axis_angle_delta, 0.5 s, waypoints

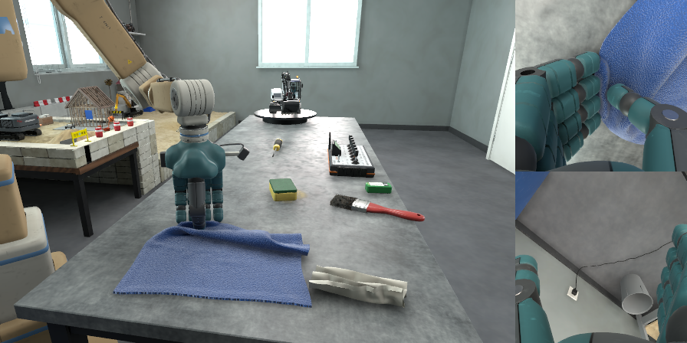R 662 -242 178, 0 0 -100, 0 100 0, 156, tips 0 -96 181, 43 93 184, 14 93 184, -14 93 184, -43 93 184. L 361 427 29, -1 0 -100, 89 -45 -1, 8, tips 0 22 180, 43 -12 184, 14 -12 184, -14 -12 184, -43 -12 184. Camera 1003 144 368, -78 54 -32, 57 82 0

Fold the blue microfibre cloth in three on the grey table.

right position: 0.0 0.0 0.0
left position: 0.1 -0.1 -0.3; rotation: 0.17 0.95 0.26 0.7; gripper: 0.0; thumb: 0.0 -0.7 0.0; index: 0.0 0.8 0.0; middle: 0.0 0.8 0.0; ring: 0.0 0.8 0.0; little: 0.0 0.8 0.0
